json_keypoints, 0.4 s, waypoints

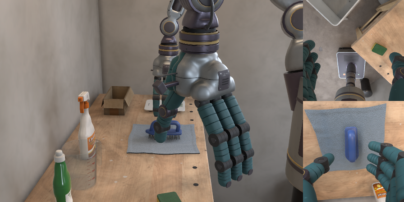R 310 -618 151, 7 2 -100, 72 69 6, 94, tips 0 -70 232, 37 52 234, 0 52 234, -37 52 234. L 752 -39 316, 0 0 -100, 0 -100 0, 202, tips 0 120 232, 37 -117 234, 0 -117 234, -37 -117 234. Camera 1315 472 699, -61 -72 -33, -76 65 0
{"right": {"points": [302.1, -621.0, 271.0, 268.9, -658.0, 147.7, 351.3, -578.9, 154.9], "thumb": [0.0, -70.4, 231.6], "index": [36.8, 52.3, 234.5], "middle": [0.0, 52.3, 234.5], "ring": [-36.8, 52.3, 234.5]}, "left": {"points": [752.0, -39.0, 436.4, 752.0, -149.7, 316.2, 751.8, 72.0, 316.5], "thumb": [0.0, 119.6, 231.8], "index": [36.8, -116.9, 234.5], "middle": [0.0, -116.9, 234.5], "ring": [-36.8, -116.9, 234.5]}}

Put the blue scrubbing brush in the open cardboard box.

{"right": {"points": [302.4, -621.7, 272.4, 279.8, -648.3, 150.1, 340.8, -589.9, 155.4], "thumb": [0.0, -51.9, 231.6], "index": [36.9, 40.3, 234.5], "middle": [0.0, 40.3, 234.5], "ring": [-36.9, 40.3, 234.5]}, "left": {"points": [752.5, -40.0, 435.9, 752.5, -150.8, 315.8, 752.3, 70.9, 316.0]}}
